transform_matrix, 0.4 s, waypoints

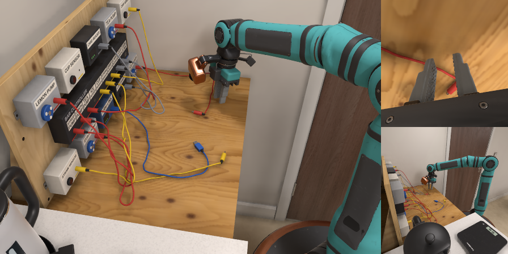R 288 -515 43, 13 4 -99, -30 95 0, 24. Camera 555 428 738, -13 -75 -65, -98 18 -1
matrix: -0.944 -0.304 0.127 0.288 -0.301 0.953 0.042 -0.515 -0.134 0.002 -0.991 0.043; gripper: 0.024

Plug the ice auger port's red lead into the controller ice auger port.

matrix: -0.732 -0.333 0.595 0.324 -0.258 0.943 0.211 -0.508 -0.631 0.001 -0.776 0.044
